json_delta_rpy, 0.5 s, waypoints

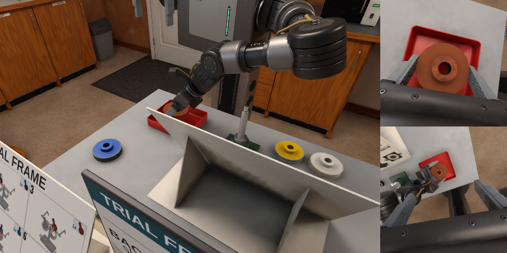R 455 42 370, 0 0 -100, 0 -100 0, 110. L 415 75 56, 9 -57 -82, -99 -16 0, 89. Camera 921 571 553, -59 -50 -63, -65 76 1

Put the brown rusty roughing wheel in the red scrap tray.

{"right": {"position": {"x": -0.4, "y": -0.3, "z": 0.1}}, "left": {"position": {"x": 0.1, "y": -1.4, "z": -35.0}, "rotation": {"roll": -0.1, "pitch": 0.0, "yaw": 0.0}, "grip": 0.72}}
